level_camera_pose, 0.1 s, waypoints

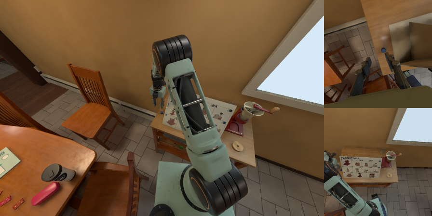R -28 665 550, 0 100 0, 92 0 -39, 51. Base. Head 5 52. Camera 764, 0 79 62, 100 0 0
R493666387500600500592500461051 B500500500 E500500

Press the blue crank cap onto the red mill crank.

R493673387500600500592500460051 E502500
